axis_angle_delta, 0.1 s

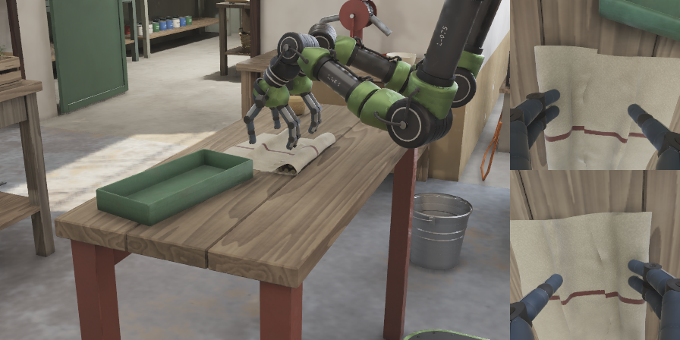R 547 -72 58, -2 0 -100, -100 0 2, 83, tips 0 -50 145, 12 49 146, -12 50 146. L 547 78 58, -2 0 -100, 100 0 -2, 86, tips 0 51 145, 12 -52 146, -12 -53 147. Base. Camera -87 1468 511, 41 -85 -33, -90 -44 -1

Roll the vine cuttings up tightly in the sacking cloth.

right position: -3.4 -0.1 0.2; rotation: -0.26 -0.97 -0.04 0.6; gripper: 7.4; thumb: 0.0 0.4 0.0; index: 0.0 -0.5 0.0; middle: 0.0 -0.4 0.0
left position: -3.5 0.1 0.1; rotation: 0.07 -1.00 -0.07 0.5; gripper: 7.8; thumb: 0.0 -0.4 0.0; index: 0.0 0.5 0.0; middle: 0.0 0.4 0.0
base: 0.0 0.0 0.0
